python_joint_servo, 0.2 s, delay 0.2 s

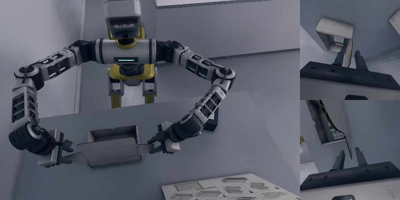R joints 108 30 -98 56 -64 96 -69, 559 -193 195, -5 24 -97, 99 14 -1, 34. L joints 100 47 -93 88 125 -65 -45, 513 120 163, 8 -64 -77, 99 15 -2, 32. Torso joints 290. Base. Camera 787 101 887, -57 2 -82, 1 100 1
right.servo_j([1.889, 0.515, -1.712, 0.981, -1.114, 1.670, -1.210])
right.gripper.move(0.034)
left.servo_j([1.740, 0.819, -1.621, 1.531, 2.174, -1.136, -0.794])
left.gripper.move(0.032)
torso.move(0.290)
base.move(0.000, 0.000, 0.000)

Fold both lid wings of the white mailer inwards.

right.servo_j([1.881, 0.516, -1.713, 0.990, -1.117, 1.659, -1.205])
right.gripper.move(0.000)
left.servo_j([1.733, 0.816, -1.623, 1.535, 2.167, -1.124, -0.787])
left.gripper.move(0.000)
